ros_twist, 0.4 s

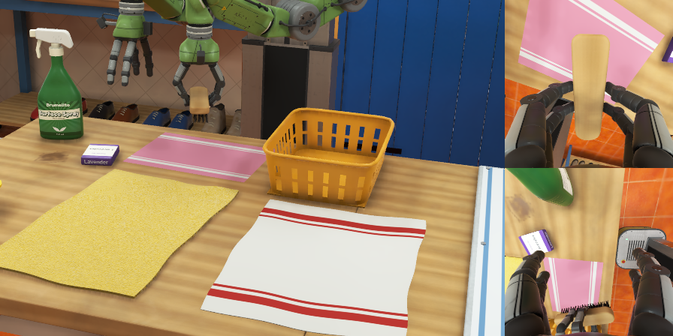R 443 -267 150, 10 0 -99, -99 0 -10, 126, tips 18 -74 147, 18 74 147, -18 74 147, -18 -74 147. L 467 -80 118, 0 0 -100, 36 -93 0, 39, tips 18 28 146, 18 -28 146, -18 -28 146, -18 28 146. Camera 2175 548 685, -89 -26 -38, -29 96 3

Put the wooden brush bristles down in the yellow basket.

right_twist: {linear: {x: 0.000, y: 0.000, z: 0.000}, angular: {x: 0.00, y: 0.00, z: 0.00}}
right_gripper: {position: 0.126}
right_thumb: {thumb_x: 0.000, thumb_y: 0.000, thumb_z: 0.000}
right_index: {index_x: 0.000, index_y: 0.000, index_z: 0.000}
right_middle: {middle_x: 0.000, middle_y: 0.000, middle_z: 0.000}
right_ring: {ring_x: 0.000, ring_y: 0.000, ring_z: 0.000}
left_twist: {linear: {x: -0.001, y: 0.000, z: 0.077}, angular: {x: 0.00, y: 0.00, z: 0.00}}
left_gripper: {position: 0.025}
left_thumb: {thumb_x: 0.000, thumb_y: 0.000, thumb_z: 0.000}
left_index: {index_x: 0.000, index_y: 0.000, index_z: 0.000}
left_middle: {middle_x: 0.000, middle_y: 0.000, middle_z: 0.000}
left_ring: {ring_x: 0.000, ring_y: 0.000, ring_z: 0.000}
